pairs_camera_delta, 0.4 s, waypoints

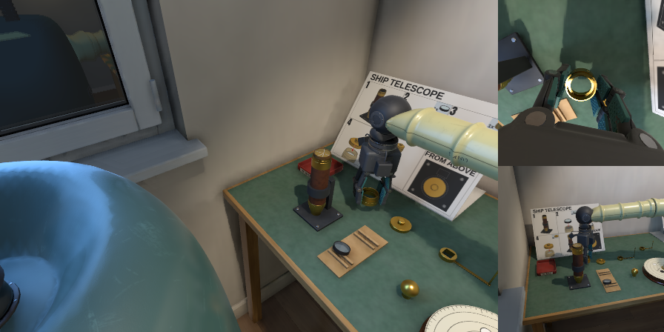R 325 75 776, 4 82 57, 99 2 -10, 48. Base. Camera 1362, -5 -81 -58

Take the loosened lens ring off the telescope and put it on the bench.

position x=+1 y=+29 z=+20 rotation rx=+0.2 ry=+0.0 rz=-0.1 grip=-9 | base forward=+0 left=+0 turn_left=+0.0
